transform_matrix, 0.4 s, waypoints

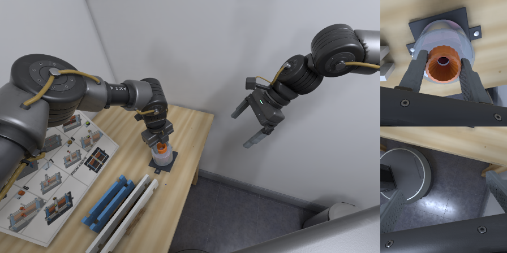R 436 -262 280, 6 50 -87, 99 -11 0, 110. L 560 -8 96, 1 0 -100, 49 -87 0, 43. Base. Head -14 49. Camera 126 -19 701, 64 -16 -75, -25 -97 0
right matrix: 0.093 0.994 0.056 0.436 0.861 -0.108 0.498 -0.262 0.501 0.002 -0.866 0.280; gripper: 0.110
left matrix: 0.871 0.491 0.006 0.560 0.491 -0.871 0.001 -0.008 0.006 0.002 -1.000 0.096; gripper: 0.043
base: 0.000 0.000 0.000
head: -0.251 0.852

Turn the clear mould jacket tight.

right matrix: 0.092 0.994 0.056 0.435 0.861 -0.108 0.498 -0.263 0.501 0.002 -0.865 0.280
left matrix: 0.907 0.420 0.006 0.561 0.420 -0.908 0.001 -0.008 0.005 0.002 -1.000 0.099; gripper: 0.033
head: -0.249 0.851
